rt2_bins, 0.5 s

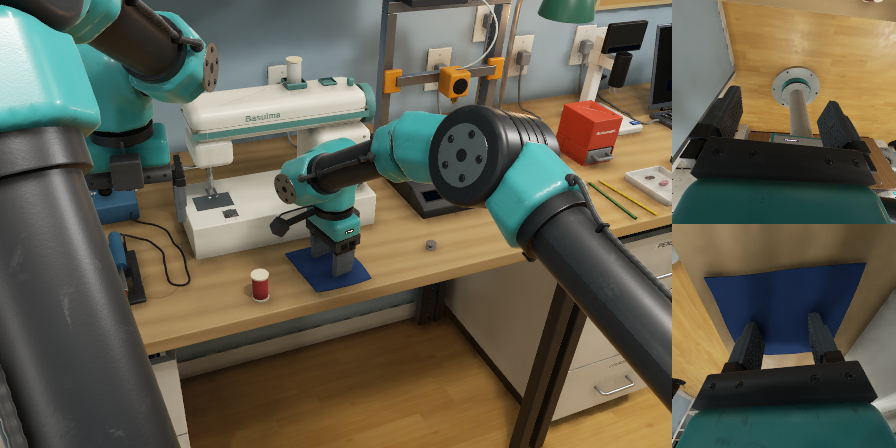R 798 -61 16, 0 0 -100, 95 32 0, 56. L 609 250 284, 0 0 -100, 0 -100 0, 94. Camera -64 214 699, 79 -26 -56, -29 -96 3

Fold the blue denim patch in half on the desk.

0 126 127 122 128 127 130 125 128 128 128 128 128 128 0
